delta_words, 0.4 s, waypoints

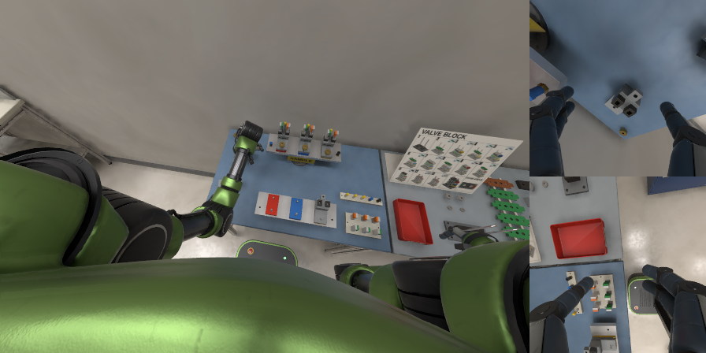R 595 626 37, 17 98 5, -18 8 -98, 67, tips 0 -43 145, 12 42 146, -12 42 146. L -80 770 502, 16 93 34, -88 29 -38, 121, tips 0 70 146, 12 -68 147, -12 -68 147. Base. Camera 884, 0 90 44, 100 0 0

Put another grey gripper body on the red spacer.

R right 0 open 1t500500500i500501500m500500500 L left 19 down 11 away 50 tipnear 17 cw 27 tipleft 14 open 1i500499501 B500500500
